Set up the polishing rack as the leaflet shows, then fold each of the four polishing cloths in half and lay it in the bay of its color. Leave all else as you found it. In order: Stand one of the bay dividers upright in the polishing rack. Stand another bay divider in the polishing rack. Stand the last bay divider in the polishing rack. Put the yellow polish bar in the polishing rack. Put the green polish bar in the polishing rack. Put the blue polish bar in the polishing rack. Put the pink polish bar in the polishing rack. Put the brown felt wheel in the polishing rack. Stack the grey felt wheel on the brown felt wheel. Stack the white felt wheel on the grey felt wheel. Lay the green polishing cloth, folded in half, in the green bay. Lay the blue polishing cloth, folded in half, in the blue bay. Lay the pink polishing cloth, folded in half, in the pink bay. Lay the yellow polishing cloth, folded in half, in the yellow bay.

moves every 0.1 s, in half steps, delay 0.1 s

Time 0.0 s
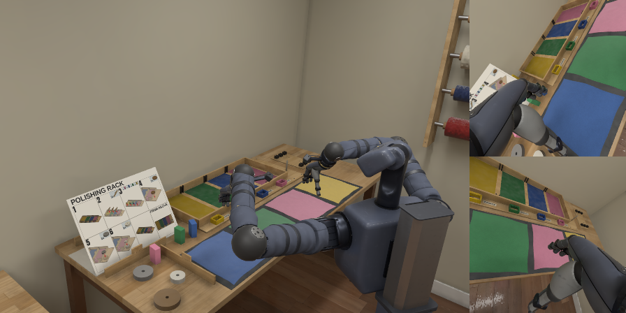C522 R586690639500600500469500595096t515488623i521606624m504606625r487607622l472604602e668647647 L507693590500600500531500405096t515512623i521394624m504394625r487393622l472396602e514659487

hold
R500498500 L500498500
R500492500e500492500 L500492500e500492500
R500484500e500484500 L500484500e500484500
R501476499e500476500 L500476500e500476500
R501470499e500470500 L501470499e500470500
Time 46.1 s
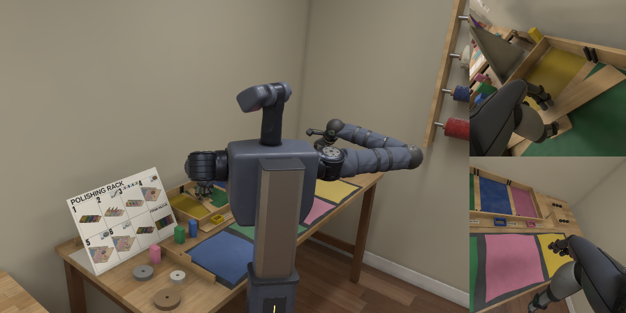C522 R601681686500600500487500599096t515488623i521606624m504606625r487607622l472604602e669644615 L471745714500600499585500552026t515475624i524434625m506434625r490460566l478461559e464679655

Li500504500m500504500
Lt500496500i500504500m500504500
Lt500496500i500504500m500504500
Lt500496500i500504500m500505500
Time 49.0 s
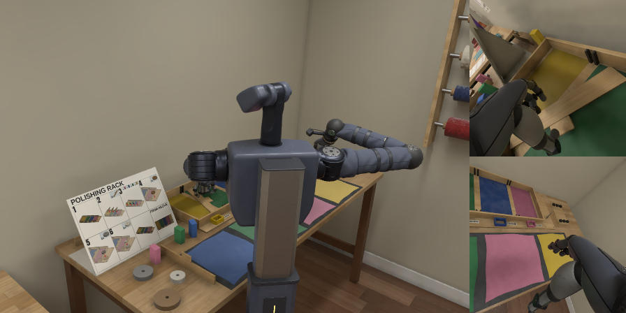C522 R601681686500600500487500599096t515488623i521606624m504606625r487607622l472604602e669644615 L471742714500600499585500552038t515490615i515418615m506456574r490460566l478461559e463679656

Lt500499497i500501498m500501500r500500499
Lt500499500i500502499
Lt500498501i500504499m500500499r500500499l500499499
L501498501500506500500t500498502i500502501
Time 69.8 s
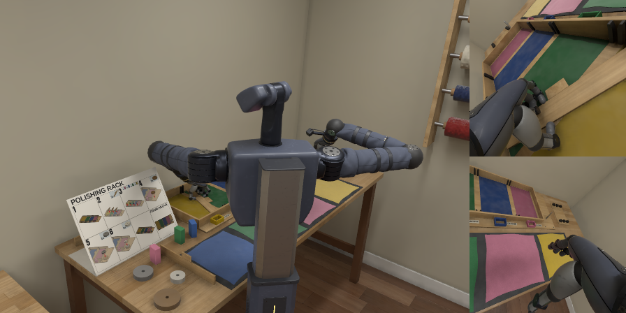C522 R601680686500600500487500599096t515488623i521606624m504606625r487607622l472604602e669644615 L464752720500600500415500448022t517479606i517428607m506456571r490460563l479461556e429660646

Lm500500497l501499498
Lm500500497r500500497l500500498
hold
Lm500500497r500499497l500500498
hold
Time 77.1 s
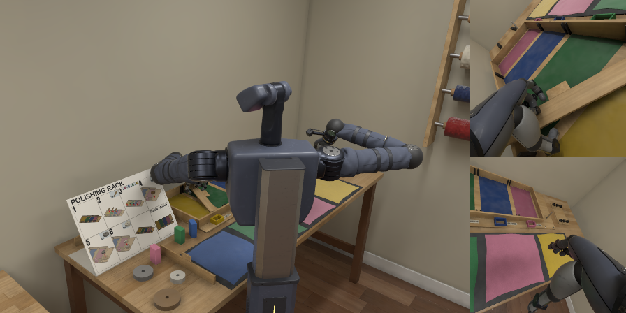C522 R601681686500600500487500599096t515488623i521606624m504606625r487607622l472604602e669644615 L460745727500600500415500448037t515489613i516418614m506457574r490459566l479461559e433683640

Le521528497
L501492499
L505474497e497506495
L504468498500492500500
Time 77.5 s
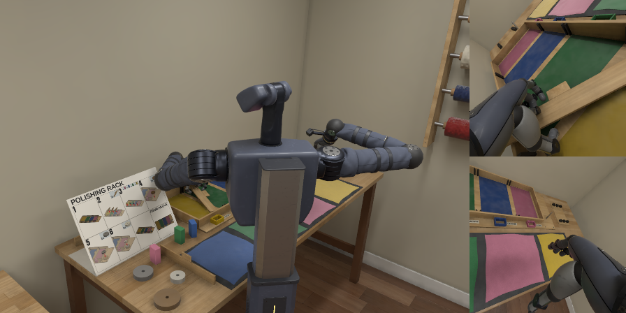C522 R601681686500600500487500599096t515488623i521606624m504606625r487607622l472604602e669644615 L460744727500600500415500448037t515489613i516418614m506457574r490459566l479461559e435687639

L507478498503478500500
L507488498503468500500
L508490497503464500500
L508488497504464498500
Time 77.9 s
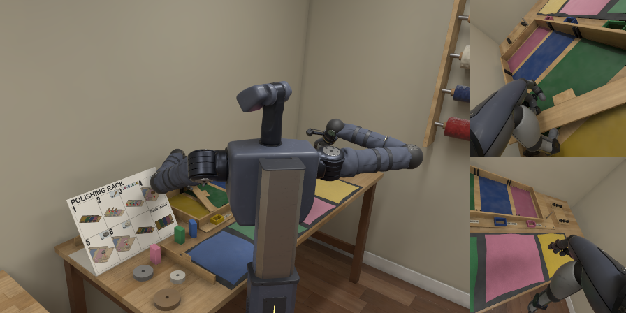C522 R601681686500600500486500599096t515488623i521606624m504606625r487607622l472604602e669644615 L462739726500600502426501433037t515489613i516418614m506457574r490459566l479461559e430689633

L510490498504466498500
L507492498504466498500
L508492497504464498500
L507494495504464498500
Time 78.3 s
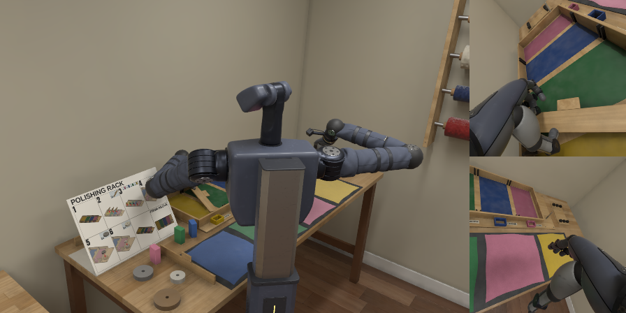C522 R601681686500600500487500599096t515488623i521606624m504606625r487607622l472604602e669644615 L463737726500600505446504416037t515489613i516418614m506457574r490459566l479461559e427692628

L508492497504466498500
L511492497503466500500
L512492495503464500500
L512494495504464498500
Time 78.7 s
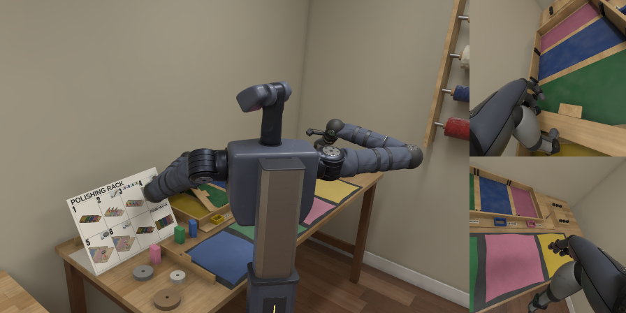C522 R601680686500600500487500599096t515488623i521606624m504606625r487607622l472604602e669644615 L465735725499600508471507405037t515489613i516418614m506457574r490459566l479461559e428695625

L510494498504466498500
L508496497503466500500
L510496498503464500500e519514503
L511496497503464500500
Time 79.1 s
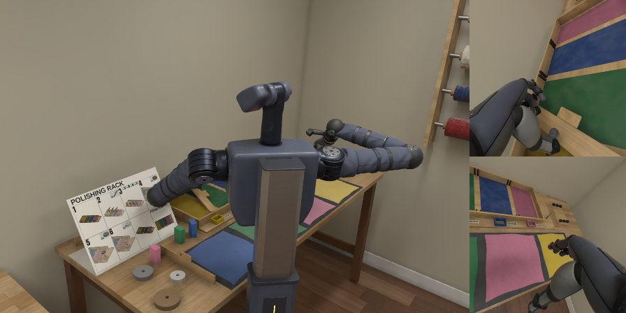C522 R601680686500600500487500599096t515488623i521606624m504606625r487607622l472604602e669644615 L467734725498599510494510401037t515489613i516418614m506457574r490459566l479461559e431698624

L511494497504466498500
L511494497504466498500
L511494497503464500500
L511496497503464500500
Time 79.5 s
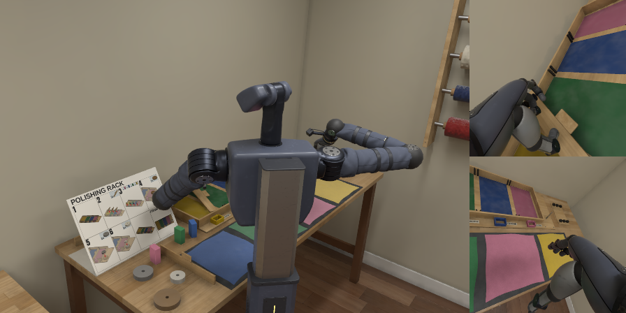C522 R601680686500600500487500599096t515488623i521606624m504606625r487607622l472604602e669644615 L470732724496599512525513404037t515489613i516418614m506457574r490459566l479461559e438703626

L511498497503466500500
L510498495503470500500
L507498498503476500500
L504498498500486500500
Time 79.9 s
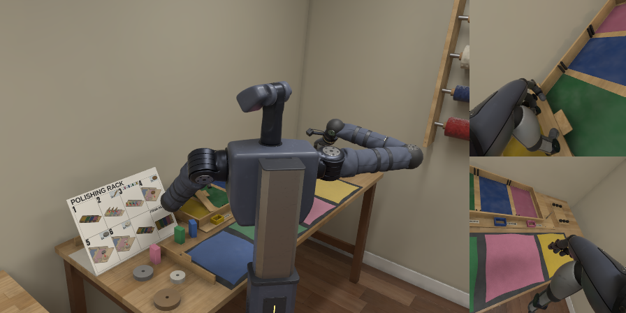C522 R601681686500600500487500599096t515488623i521606624m504606625r487607622l472604602e669644615 L472732723493599513548515413037t515489613i516418614m506457574r490459566l479461559e445705628

L503498500500494500500
L500500500
hold
L500500500
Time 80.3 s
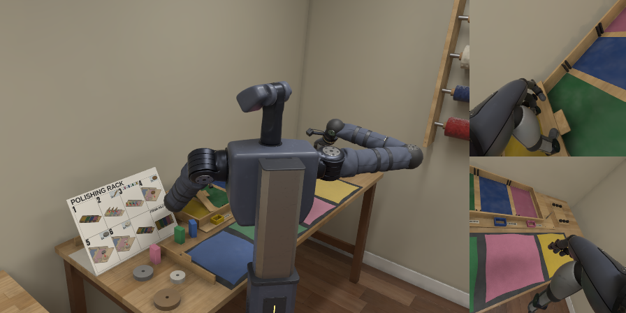C522 R601681686500600500486500599096t515488623i521606624m504606625r487607622l472604602e669644615 L472732723493599513552515416037t515489613i516418614m506457574r490459566l479461559e446705628

Lt500500501i499499501
Lt501504505i499494506
Lt502512510i499485510
Lt499519510i500481509
Lt498518505i501484503
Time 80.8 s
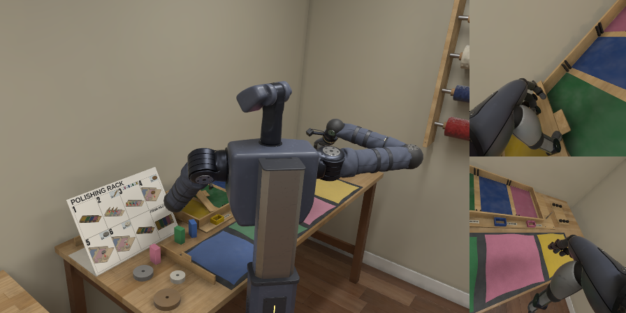C522 R601681686500600500487500599096t515488623i521606624m504606625r487607622l472604602e669644615 L472732723493599513552515416056t517500623i514402624m506457574r490459566l479461559e446705629

Lt500512501i501493500
Lt500505499
hold
hold
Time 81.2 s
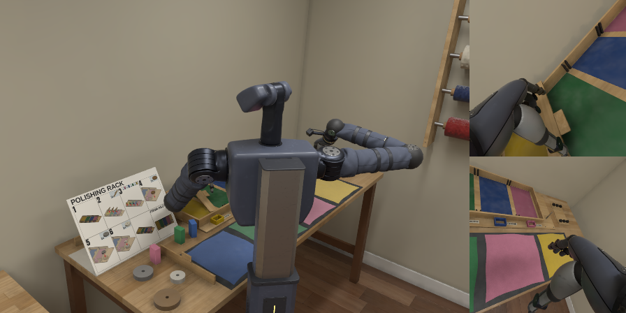C522 R601681686500600500487500599096t515488623i521606624m504606625r487607622l472604602e669644615 L472732723493599513551515416071t515512623i515395624m506457574r490459566l479461559e446705629

L497506500t500492501i500509501
L497512500t500484501i500512501
L497520500499500501500t500485501i500512501
L497526500t500488500i500511500
L497528497t500497500i500506500
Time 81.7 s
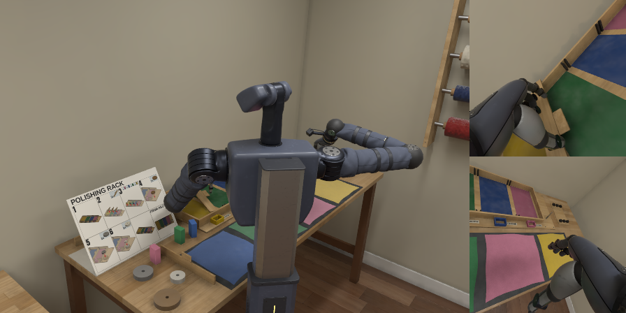C522 R601681686500600500487500599096t515488623i521606624m504606625r487607622l472604602e669644615 L472735723492599512551515415050t515497624i515408625m506457574r490459566l479461559e447706628

L498528496t500492500i501511500m500500497r500500498l500500498
L497528497t500498500i500501500m500500501r500501500l500501500e497504495
L499526499t500493500i500505500m500500499l500500499e497502497
L497520500t500501500i500498500m500500502l500500501
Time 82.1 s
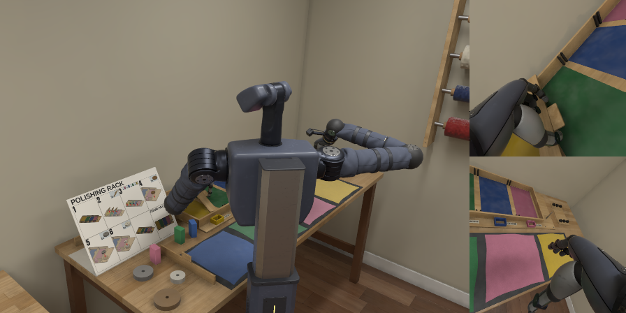C522 R601681686500600500487500599096t515488623i521606624m504606625r487607622l472604602e669644615 L471741723492599512551515415040t515491624i515416625m506457573r490460565l479461559e446707626

L499514499i500499500
L499506499
hold
hold
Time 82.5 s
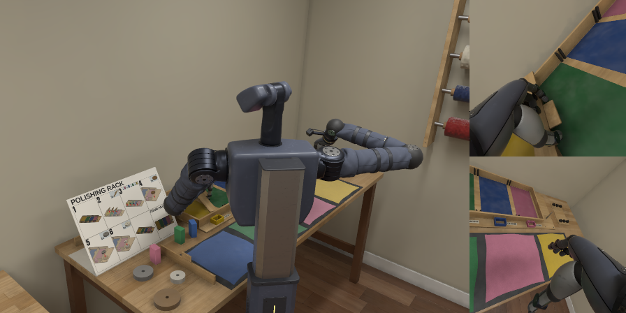C522 R601681686500600500487500599096t515488623i521606624m504606625r487607622l472604602e669644615 L471744723492599513551515415041t515491624i515415625m506457574r490460566l479461559e446708626

hold
L503498500t500495500i500505500
L504498501
Li500505500
Lt500496500i500505500
Li500505500
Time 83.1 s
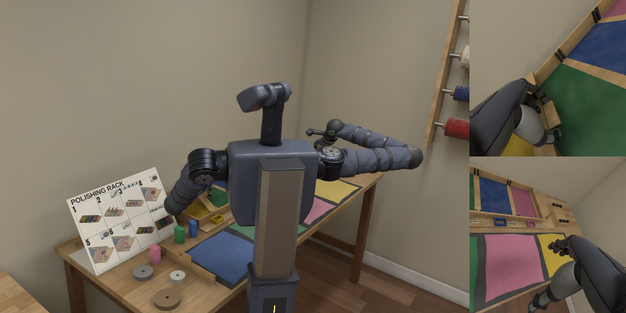C522 R601681686500600500487500599096t515488623i521606624m504606625r487607622l472604602e669644615 L471744723492599513551515415034t515487624i515420625m506457574r490460566l479461559e447708626

Lt500497500i500505500
Lt500501500i500501500
Lt500495499i500505499m500500499
Lt501489499i501510499m500500497r500500498l500500498
Lt501485498i501514498r500500497l501500497
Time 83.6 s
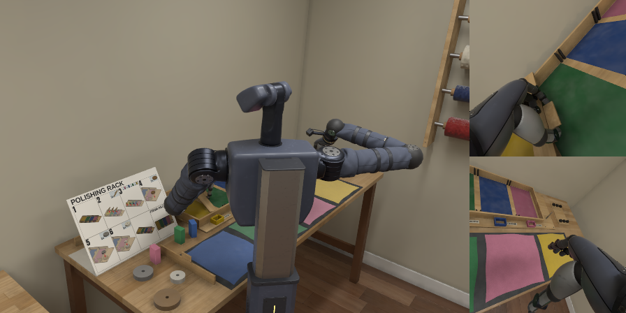C522 R601681686500600500487500599096t515488623i521606624m504606625r487607622l472604602e669644615 L471744723492599513551515415031t515486624i515423625m506457574r490460566l479461559e447708626

Lm500500497
Lt500484498i501515498m500500497r500500497l501499497
Lm500500497r500500497
Li502515497m500500497l500500498
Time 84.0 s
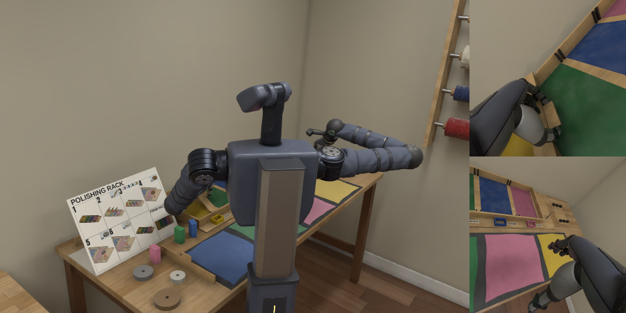C522 R601681686500600500487500599096t515488623i521606624m504606625r487607622l472604602e669644615 L471744723492599513551515415029t515484624i515424626m506456569r490460561l479460555e447708626

Lt501485498m500500497r500500497l500500498
hold
Lm500500497r500499497l500499498
hold
Lm500500497l500499498
Lm500499498r499499499
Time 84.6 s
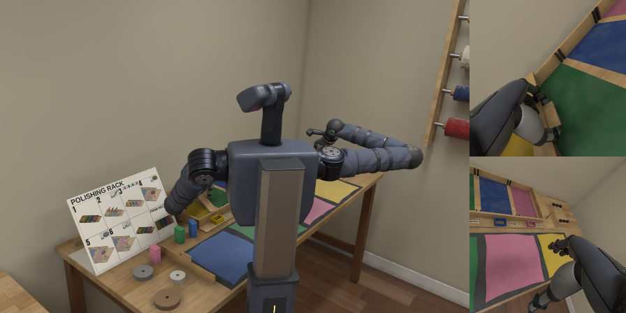C522 R601681686500600500487500599096t515488623i521606624m504606625r487607622l472604602e669644615 L471744723492599512551515416029t515484624i516425625m506456564r491460557l479459552e447708626

hold
hold
L500494500r500498499l500499500
L501488499
L501484499
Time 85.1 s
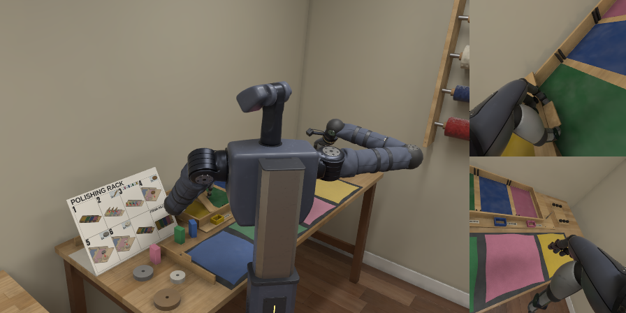C522 R601681686500600500487500599096t515488623i521606624m504606625r487607622l472604602e669644615 L472743723492599512551515415029t515484625i516425625m506455563r490458556l478458551e447708626

L501480496
L498476493
L494476492
L494478492
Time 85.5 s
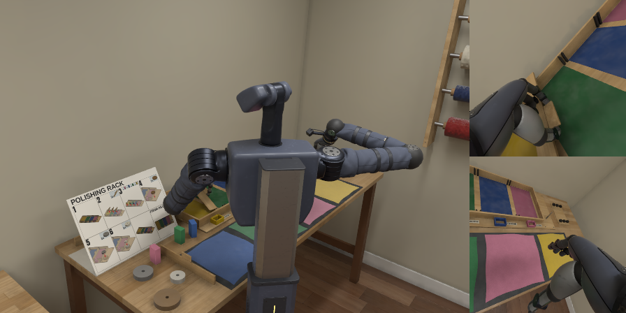C522 R601681686500600500487500599096t515488623i521606624m504606625r487607622l472604602e669644615 L471738722492599513551515416029t515484625i516425625m506455563r490457556l478458551e446707626

L492480491
L490482491
L491486492
L496492496
